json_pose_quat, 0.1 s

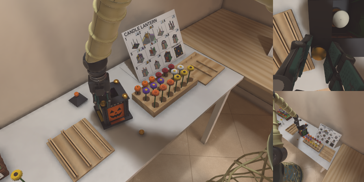R 744 -246 173, 0 0 -100, -95 -30 0, 33. Base. Camera 502 324 878, 11 -68 -73, -99 -16 0
{"arm": {"position": [0.744, -0.246, 0.173], "rotation": [0.001, 0.806, -0.591, 0.002], "gripper": 0.033}, "base": [0.000, 0.000, 0.000]}

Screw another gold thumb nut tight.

{"arm": {"position": [0.745, -0.247, 0.173], "rotation": [0.001, 0.917, -0.399, 0.002]}}
